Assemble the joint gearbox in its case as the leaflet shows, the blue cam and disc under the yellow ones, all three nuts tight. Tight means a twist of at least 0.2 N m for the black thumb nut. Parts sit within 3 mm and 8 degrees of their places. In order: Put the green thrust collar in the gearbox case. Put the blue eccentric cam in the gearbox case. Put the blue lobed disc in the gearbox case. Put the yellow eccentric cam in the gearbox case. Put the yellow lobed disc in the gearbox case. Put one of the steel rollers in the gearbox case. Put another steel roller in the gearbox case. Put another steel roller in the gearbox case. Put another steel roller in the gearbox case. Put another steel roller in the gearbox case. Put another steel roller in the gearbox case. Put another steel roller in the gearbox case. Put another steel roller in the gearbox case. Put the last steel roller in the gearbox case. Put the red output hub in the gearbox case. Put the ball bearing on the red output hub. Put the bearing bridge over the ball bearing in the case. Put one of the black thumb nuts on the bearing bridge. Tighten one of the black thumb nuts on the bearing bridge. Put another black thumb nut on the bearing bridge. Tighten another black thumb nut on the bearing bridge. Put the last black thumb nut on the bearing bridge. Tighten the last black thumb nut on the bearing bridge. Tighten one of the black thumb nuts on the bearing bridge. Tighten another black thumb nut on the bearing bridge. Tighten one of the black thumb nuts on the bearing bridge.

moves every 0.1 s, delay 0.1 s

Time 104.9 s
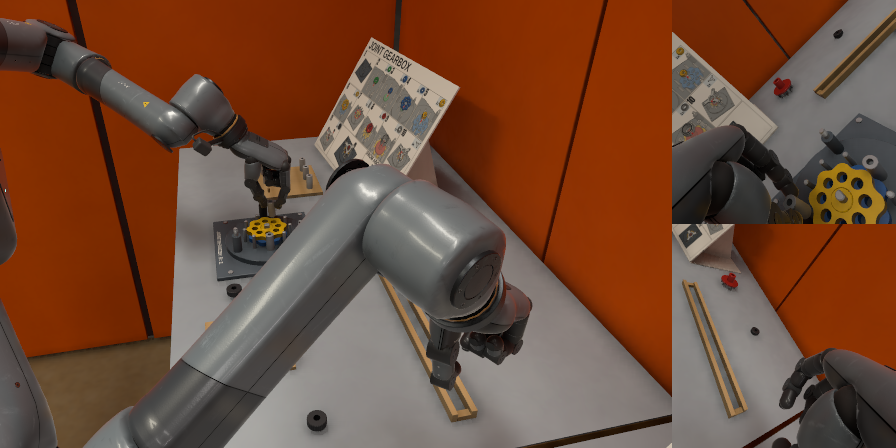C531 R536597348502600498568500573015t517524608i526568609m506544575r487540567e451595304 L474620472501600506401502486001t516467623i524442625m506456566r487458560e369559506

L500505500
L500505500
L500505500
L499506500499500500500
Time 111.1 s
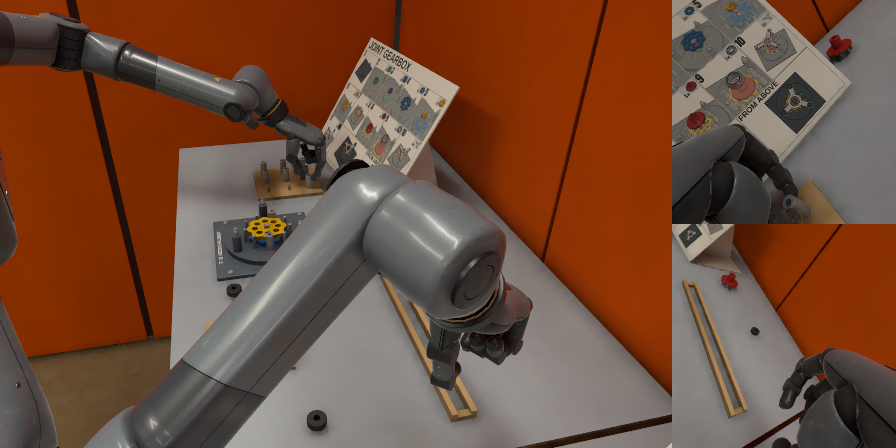C531 R536597348502600498568500573015t517524608i526568609m506544575r487540567e451595304 L489627515505600500400505492001t516467623i524442625m506456573r487459565e377556507

L499494500m500500497r500500497
L499487498m500500497r500500497
L499480494500501500500i499510496m500500497r500500497
L498475484500503499500
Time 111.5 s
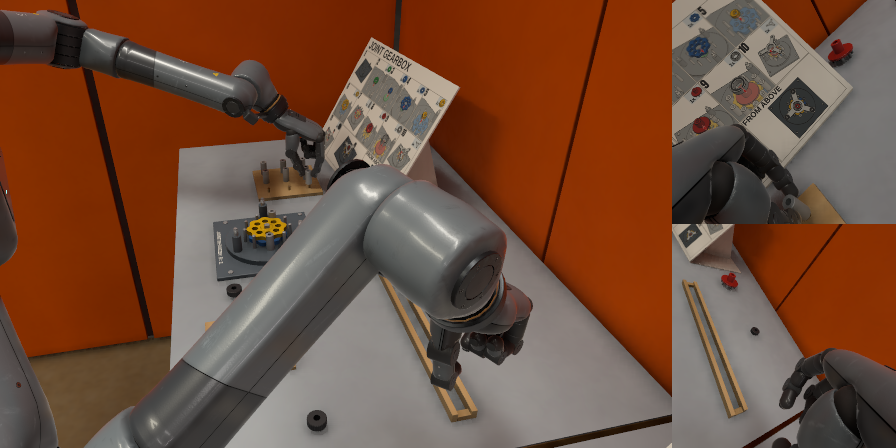C531 R536597348502600498568500573015t517524608i526568609m506544575r487540567e451595304 L489622514505600500400505493000t516466623i524442625m506456568r487459561e375553507

L496476472500506499500m500500497r500499497
L494482458500509499500
L492489445499512499500m500500497r500499498
L491496439499513499500e494497501
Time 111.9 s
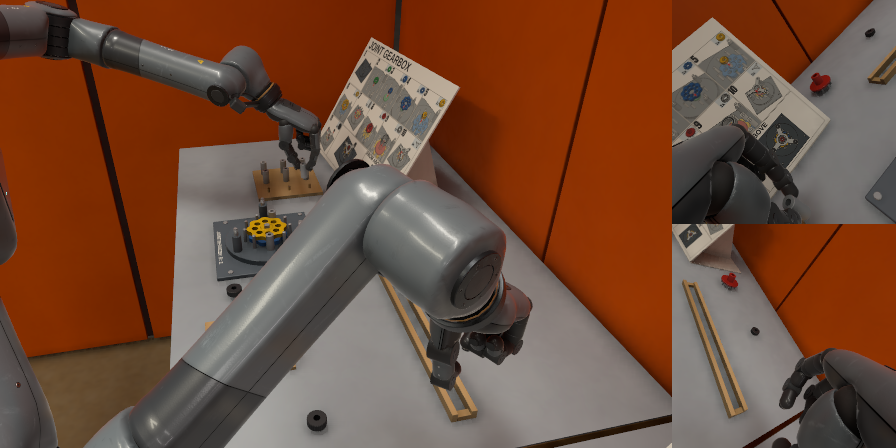C531 R536597348502600498568500573015t517524608i526568609m506544575r487540567e451595304 L487614500507600500400507503000t516466623i524442625m506456566r487458558e372551508

L491500437499514499500t503490497m500499498r500499499
L492501437499514499500
L492502438499514498500
L493502444499512498500
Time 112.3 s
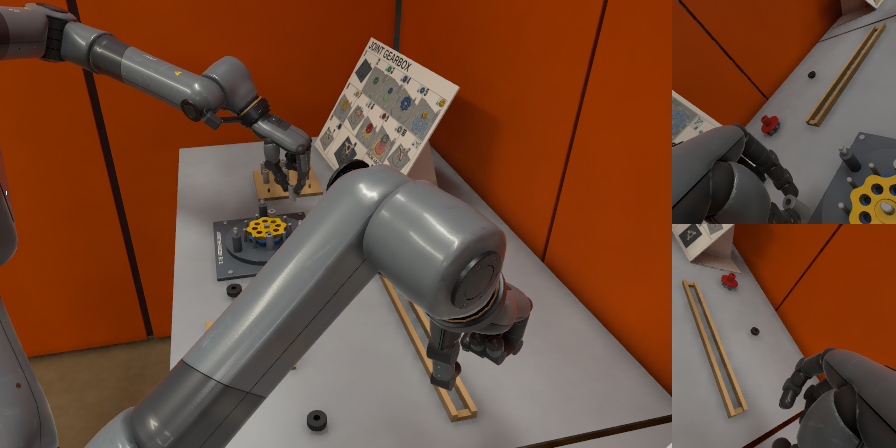C531 R536597348502600498568500573015t517524608i526568609m506544575r487540567e451595304 L483614470509600497404509526001t516466623i524442625m506455563r486457557e372553508

L494501456499510499500
L495503470499507500500
L497507484499504500500
L499507493
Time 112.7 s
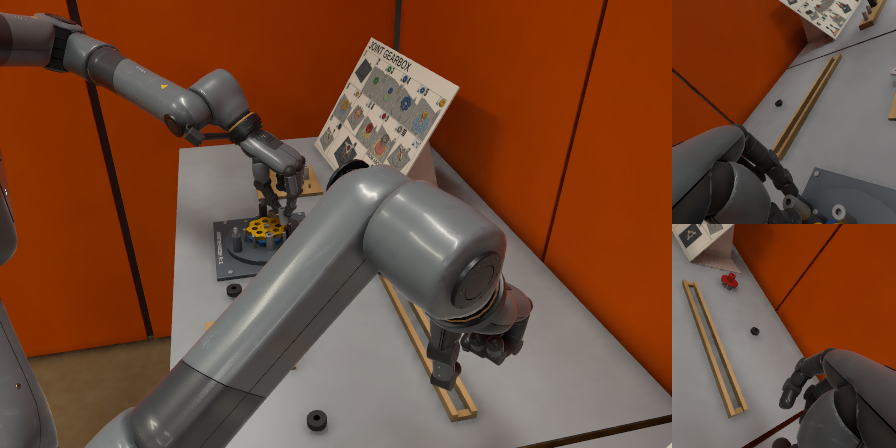C531 R536597348502600498568500573015t517524608i526568609m506544575r487540567e451595304 L481615456509599496407510536001t516466623i524442625m506455563r486457557e374556507

hold
hold
L500500500
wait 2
L501501500501500501500t504490497
L501502500
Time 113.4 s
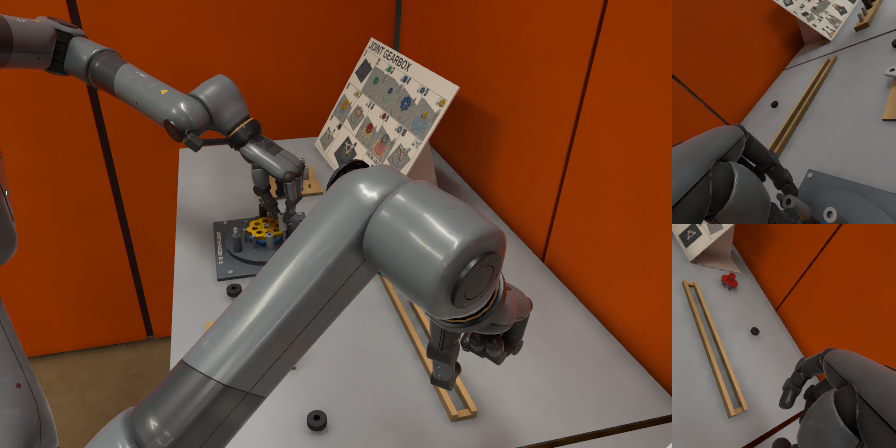C531 R536597348502600498568500573015t517524608i526568609m506544575r487540567e451595304 L481617455509599495407510536001t516466623i524442625m506455563r486457557e375558506

L501503501
L500504501
L500505500
L501505500
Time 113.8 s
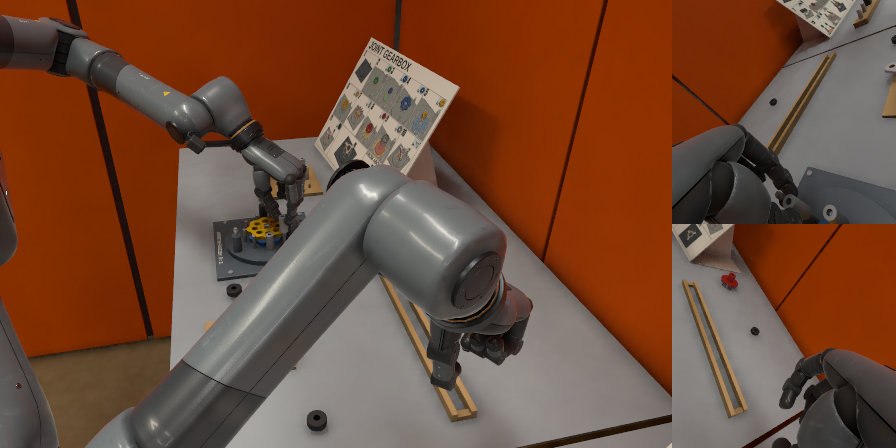C531 R536597348502600498568500573015t517524608i526568609m506544575r487540567e451595304 L481618455508600496407509537001t517466623i524442625m506455563r486457557e375558506

L501505500
L500505500
L500505500
L500505499
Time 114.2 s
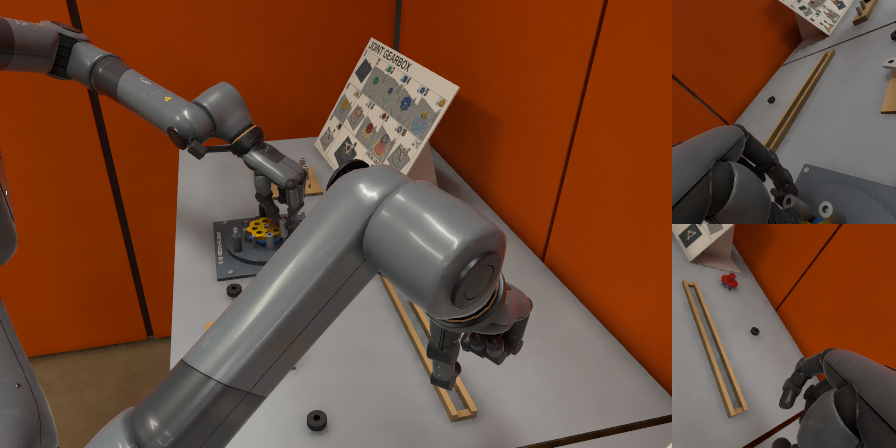C531 R536597348502600498568500573015t517524608i526568609m506544575r487540567e451595304 L481620455508600496407509537001t517466623i524442625m506455563r486457557e376559506

L500505499
L500505499501500502500
L501503499503500504500
L502501499503500504500
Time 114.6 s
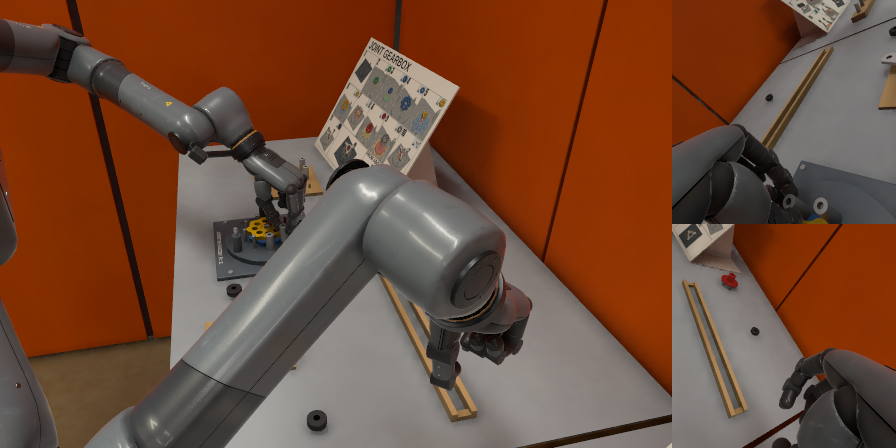C531 R536597348502600498568500573015t517524608i526568609m506544575r487540567e451595304 L481623455507600497407507537001t517466623i524442625m506455563r486457557e377560505

hold
L500500500501500501500
hold
hold
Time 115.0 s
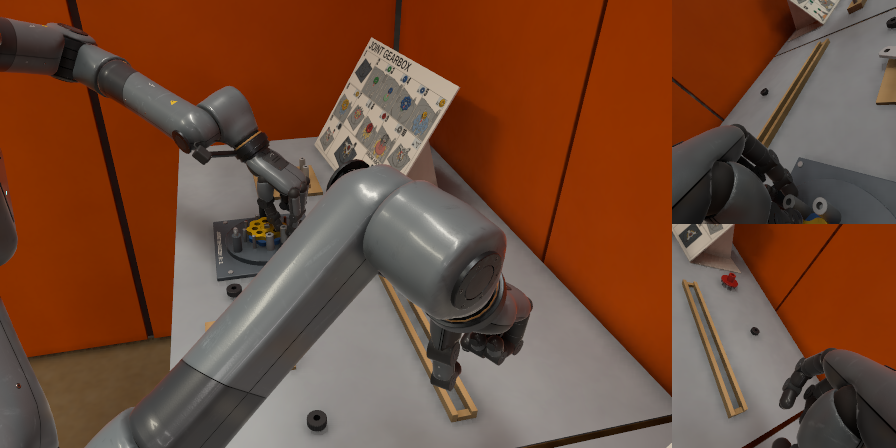C531 R536597348502600498568500573015t517524608i526568609m506544575r487540567e451595304 L482623455503600500407503537001t517466623i524442625m506455563r486457557e379560505

Lt502495499i500505499
Lt499500500i500501500
Lt500501500i500499500
Lt500502500i500499500
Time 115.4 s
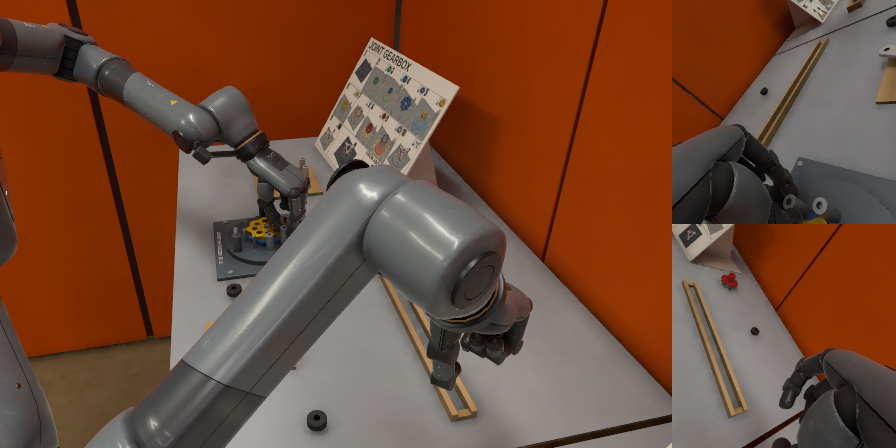C531 R536597348502600498568500573015t517524608i526568609m506544575r487540567e451595304 L482623455503600500407503537002t517467623i525441625m506455563r486457557e379560505

Li500498500
Lt500502500i500497500
Lt500502500
Lm500500501
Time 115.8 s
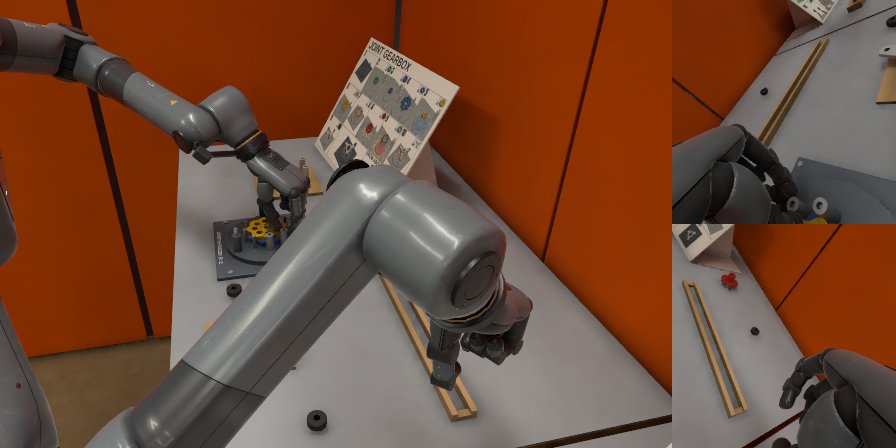C531 R536597348502600498568500573015t517524608i526568609m506544575r487540567e451595304 L482623455503600500407503537006t516470623i525439625m506455563r486457557e379560505

Li500498500m500501505r500501504
Lm500502507r500501505
L500497500m500501507r500501505
L500493501t500501500m500500506r500501505
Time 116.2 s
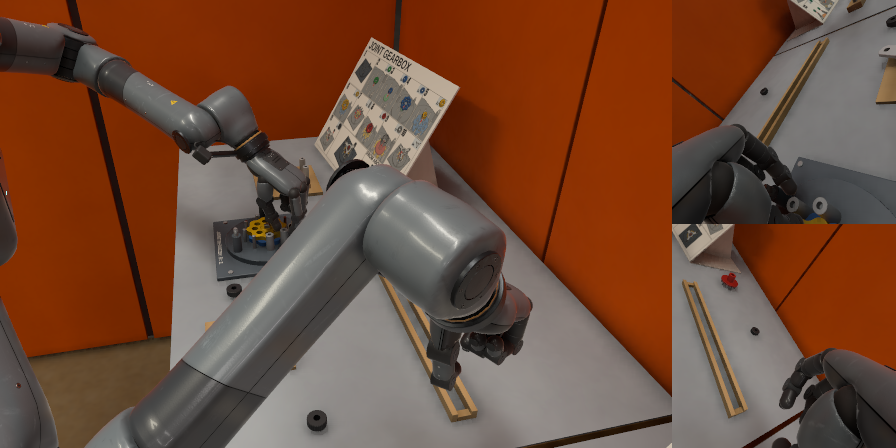C531 R536597348502600498568500573015t517524608i526568609m506544575r487540567e451595304 L482623455503600500407503537007t517471623i525436625m506457569r487458561e379560505

L498486506500499500500m500499504r500501505
L496480515500498500500
L493480529500496501500m500500501
L490487542500494501500m500500501e480477507
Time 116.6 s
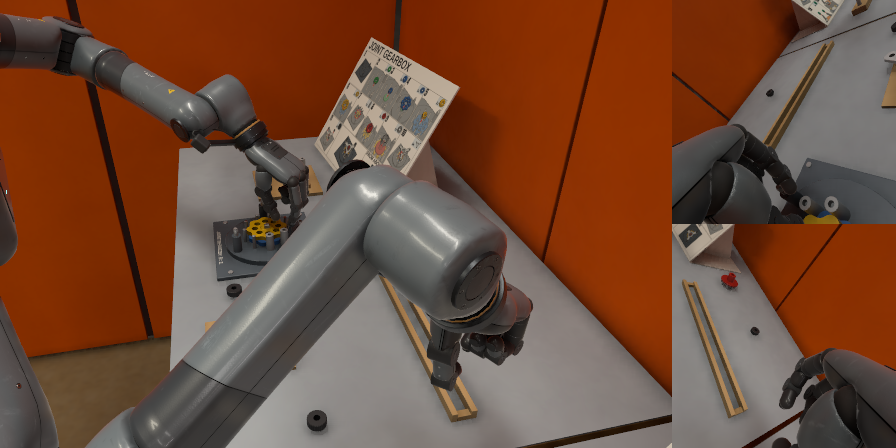C531 R536597348502600498568500573015t517524608i526568609m506544575r487540567e451595304 L481616460503600500406503535009t516471623i525436625m506456574r487460566e375554507

L487494553500493501500e475476506
L485498559500492501500
L483499562500491501500
L483500564500491501500
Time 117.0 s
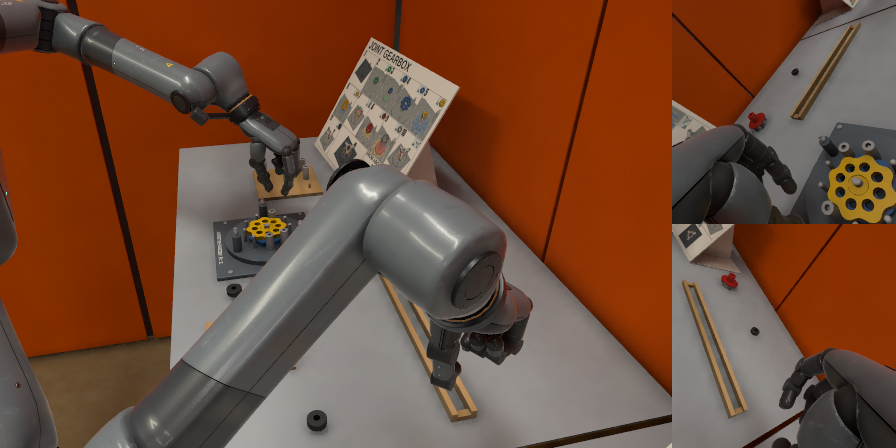C531 R536597348502600498568500573015t517524608i526568609m506544575r487540567e451595304 L475614483502600500403502524009t516471623i525436625m506456575r487460566e364545509

L484501563500491501500
L485501561500491501500
L487505553500493501500
L489514543501494501500
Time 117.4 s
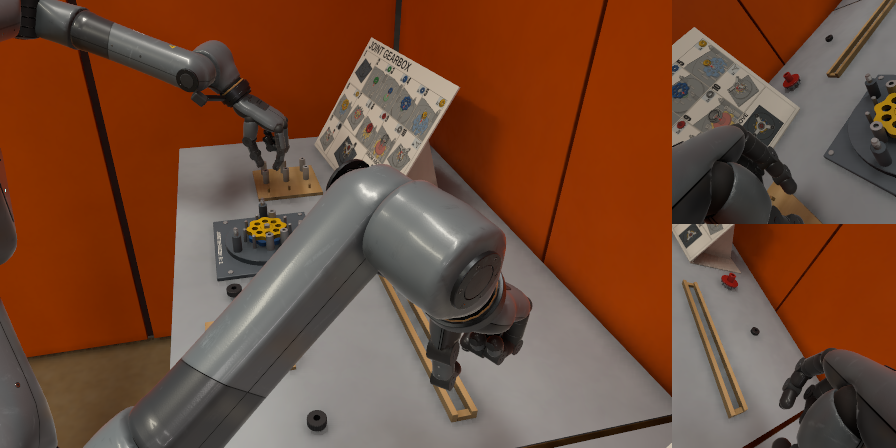C531 R536597348502600498568500573015t517524608i526568609m506544575r487540567e451595304 L468614510501600500401501511009t516471623i525436625m506456575r487460566e358541509

L492518530501496501500
L496515516500498501500
L499509506
L499504502501499500500
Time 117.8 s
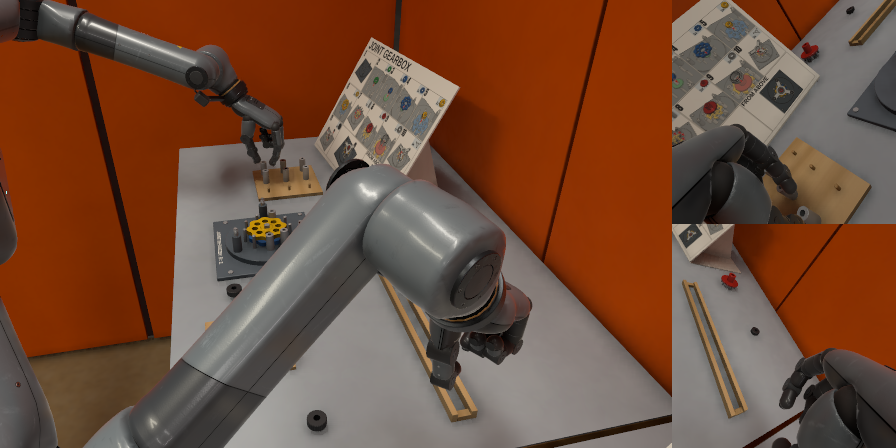C531 R536597348502600498568500573015t517524608i526568609m506544575r487540567e451595304 L465620521500600500400500506009t516471623i525436625m506456575r487460566e358543509

hold
hold
hold
L500501500500500498500t500503500i500497500
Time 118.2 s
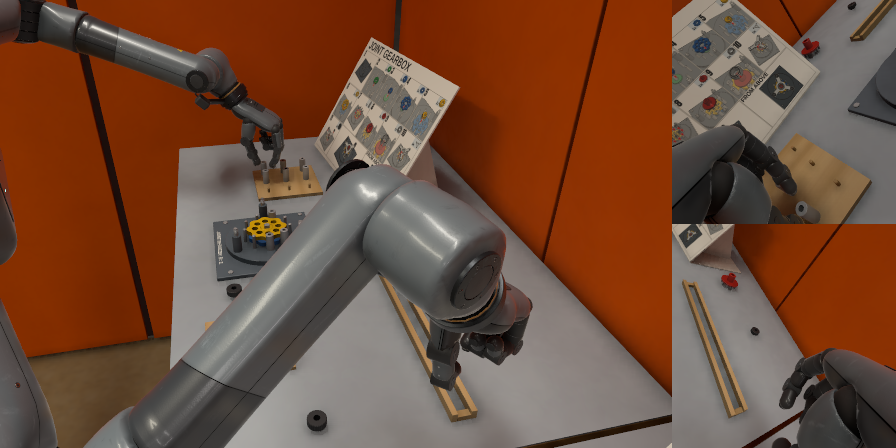C531 R536597348502600498568500573015t517524608i526568609m506544575r487540567e451595304 L465621521500600501400500505009t516471623i525436625m506456575r487460566e358543509

L499504500499500496500e498498500
L499509500
L500512500500500498500
L500512499
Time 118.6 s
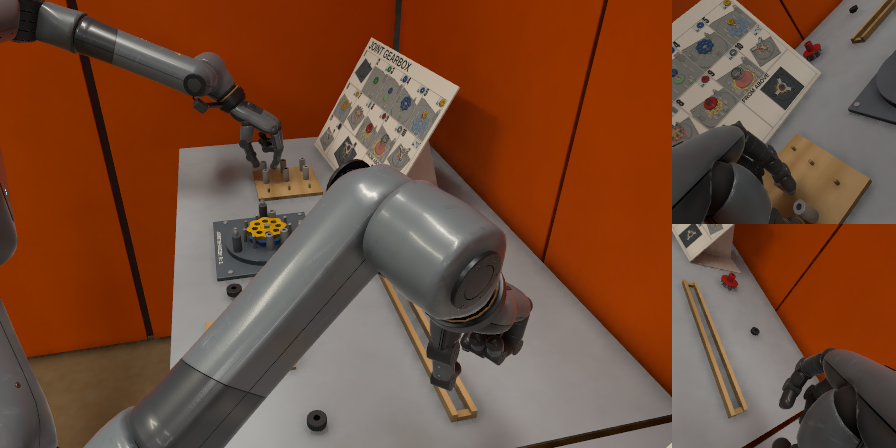C531 R536597348502600498568500573015t517524608i526568609m506544575r487540567e451595304 L465623521503600500400503505013t516474623i525434625m506456575r487460566e358543509

L500508500500500499500
L500504500
hold
hold
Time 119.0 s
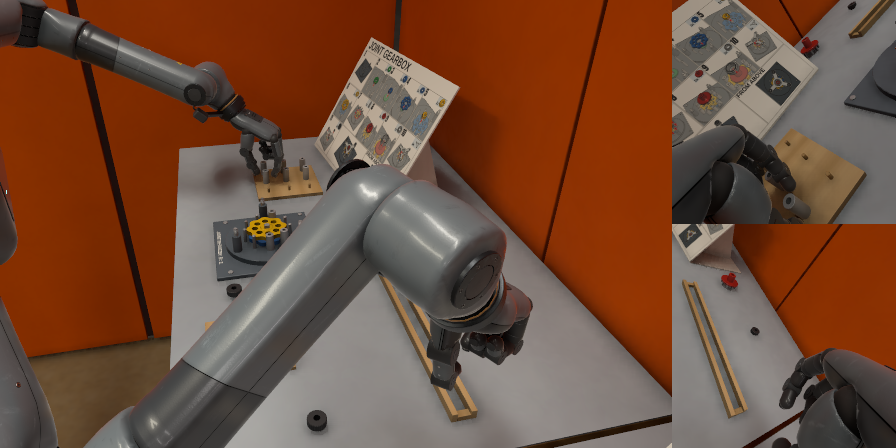C531 R536597348502600498568500573015t517524608i526568609m506544575r487540567e451595304 L465627521505600500400505505013t516474623i525433625m506456575r487460566e358545509

Lt500495500i499506500
hold
Lt500495500i499506499
Lt500496500i499506499
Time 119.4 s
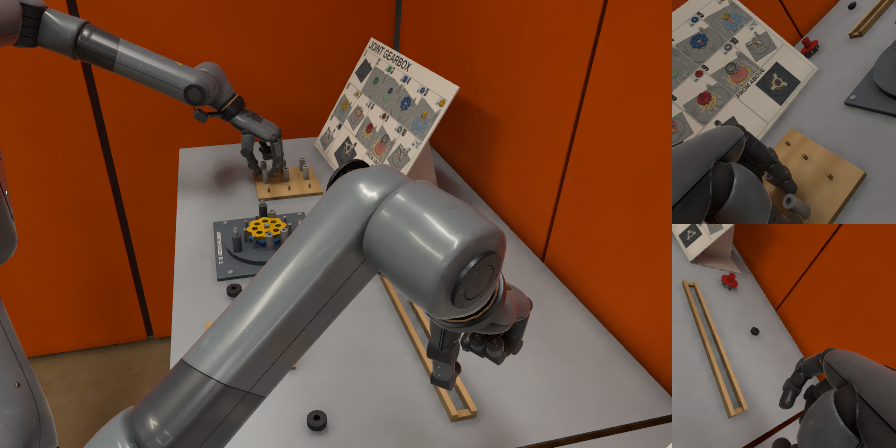C531 R536597348502600498568500573015t517524608i526568609m506544575r487540567e451595304 L465627521505600500400505505005t516470623i525439625m506456575r487460566e358545509

Lt500496500
Li500503500
L500498500t501498499i500502499
L500495501t501495498i499506498m500500498r500500498
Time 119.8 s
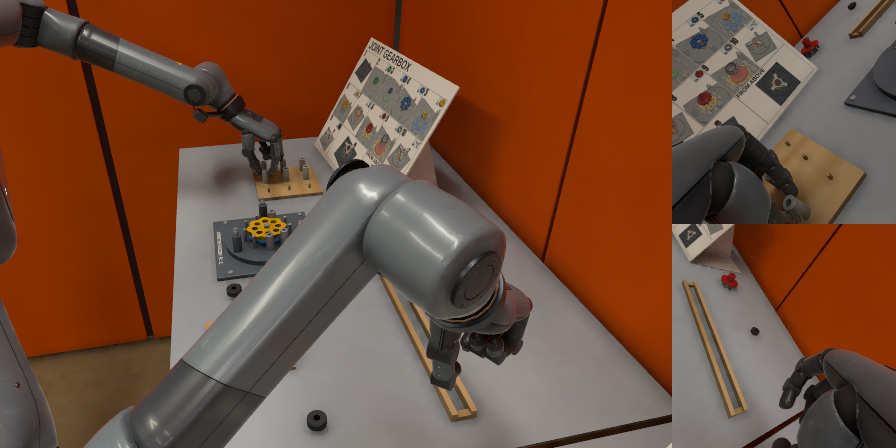C531 R536597348502600498568500573015t517524608i526568609m506544575r487540567e451595304 L465627521505600500400505505002t516468624i525441625m506456575r487460566e358545509

L500488499500501500500t501491497i499509496m500500497r500500497
L500481496500502500500m500500497
L501475487500505500500t502491498i499509497m500500497r500500497
L502471475499510500500m500500497r500500497
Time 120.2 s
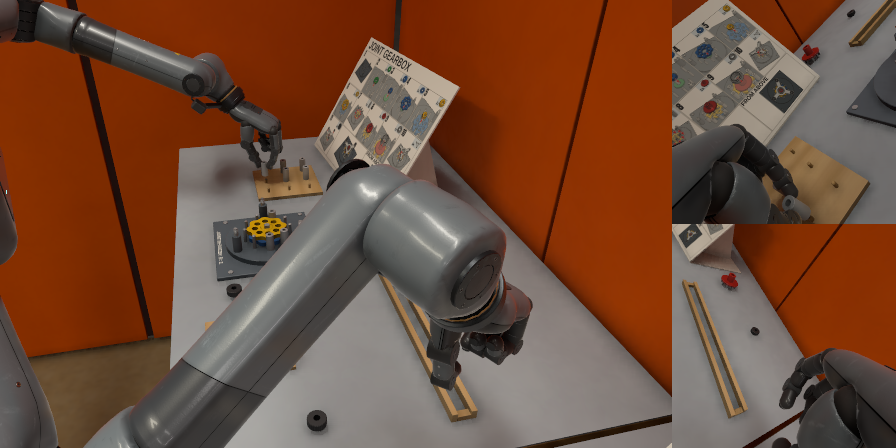C531 R536597348502600498568500573015t517524608i526568609m506544575r487540567e451595304 L465621520505600500400505508001t515467623i524443624m506456572r487459564e357543509

L502472463499515500500m500500497
L503478451498520500500m500500497r500500497
L503486443498523500500
L503493440498525500500m500500497r500499497
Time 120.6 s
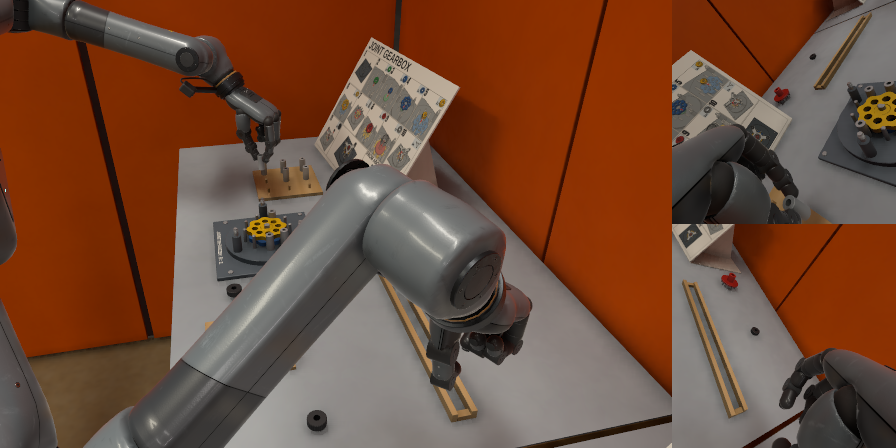C531 R536597348502600498568500573015t517524608i526568609m506544575r487540567e451595304 L466610499505600497407506536001t516467623i524443625m506456568r487459560e357539509

L503498439498526501500e518507502
L504500437498526501500m500500497r500499498e522509502
L504501438498525500500
L504502440498524500500
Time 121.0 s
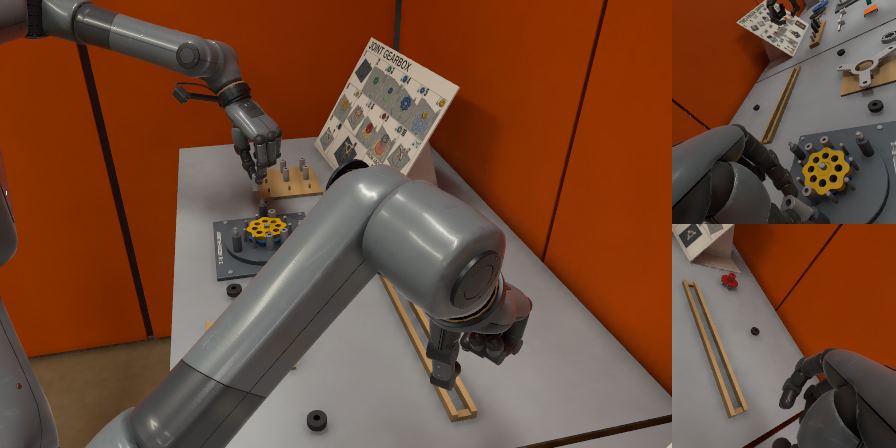C531 R536597348502600498568500573015t517524608i526568609m506544575r487540567e452596304 L467609472502600493427506568001t516467623i524443625m506456564r487458557e366543509

L503507448498521500500
L502514459498516500500
L501516472499511500500
L501514485499506500500
